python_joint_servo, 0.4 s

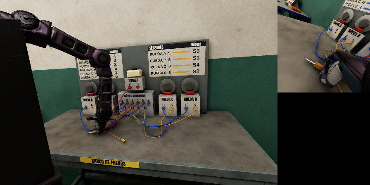R joints 152 115 115 77 -83 -49 -170, 110 -414 2, 18 20 -96, 89 -45 7, 0, tips 14 33 90, 16 50 91, 5 39 53, -8 36 47, -18 35 43. Torso joints 937. Base. Camera -701 -34 423, 72 -66 -22, -68 -73 -7
arm.servo_j([2.649, 2.010, 2.013, 1.345, -1.447, -0.852, -2.971])
arm.gripper.move(0.000)
arm.move_thumb(0.014, 0.033, 0.090)
arm.move_index(0.016, 0.050, 0.091)
arm.move_middle(0.005, 0.039, 0.053)
arm.move_ring(-0.008, 0.036, 0.047)
arm.move_little(-0.018, 0.035, 0.043)
torso.move(0.937)
base.move(0.000, 0.000, 0.000)

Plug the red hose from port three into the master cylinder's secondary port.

arm.servo_j([2.650, 2.009, 2.013, 1.346, -1.447, -0.850, -2.969])
arm.move_thumb(0.017, 0.046, 0.082)
arm.move_index(0.018, 0.037, 0.084)
arm.move_middle(0.005, 0.039, 0.054)
